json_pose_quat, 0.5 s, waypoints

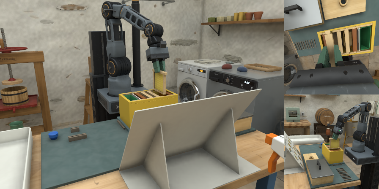R 393 93 262, 34 0 -94, 0 -100 0, 17. Base. Camera 1263 -392 441, -87 39 -29, 41 91 -1
{"arm": {"position": [0.393, 0.093, 0.262], "rotation": [0.001, 0.985, 0.000, 0.174], "gripper": 0.017}, "base": [0.000, 0.000, 0.000]}

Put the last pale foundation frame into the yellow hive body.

{"arm": {"position": [0.394, 0.092, 0.176], "rotation": [0.005, 0.985, 0.000, 0.171], "gripper": 0.000}}
